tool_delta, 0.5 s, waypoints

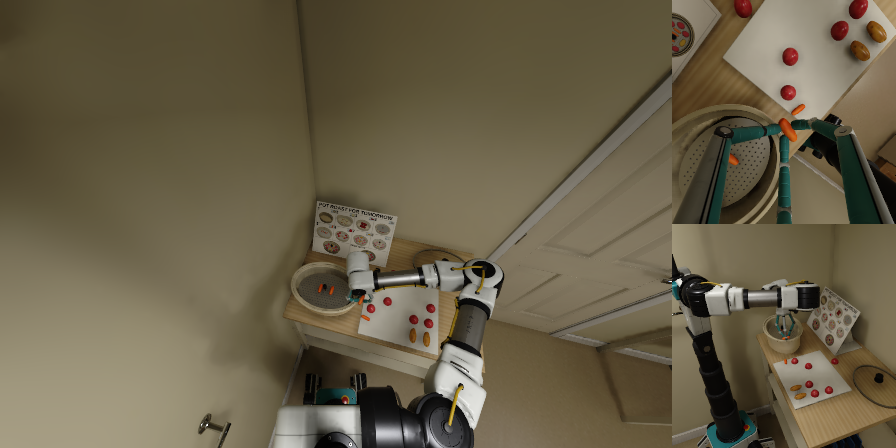R 101 1033 385, 10 99 -4, -8 -3 -100, 13, tips 0 -10 198, 17 9 200, -9 6 197. Base. Camera 1195, 0 79 61, 100 0 0

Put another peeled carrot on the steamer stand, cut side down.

R396451533499505466487t501504499i485490494m505503499 B500500500
